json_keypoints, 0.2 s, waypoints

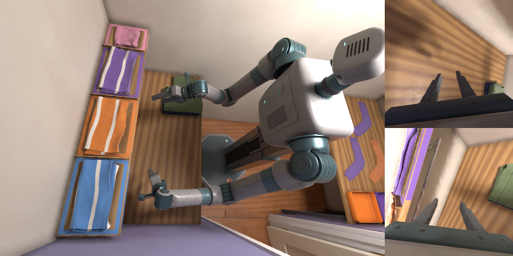R 613 -156 296, 75 -6 -66, -65 -21 -73, 70. L 625 232 126, 25 -47 -85, 32 -79 53, 46. Base. Camera 584 338 1202, -16 -35 -92, -98 -1 17
{"right": {"points": [522.6, -149.5, 375.0, 642.0, -146.8, 328.6, 583.1, -165.4, 263.1]}, "left": {"points": [595.2, 287.9, 228.3, 635.6, 206.1, 143.7, 614.3, 257.8, 109.1]}, "base": [0.0, 0.0, 0.000]}

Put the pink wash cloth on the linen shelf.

{"done": true}
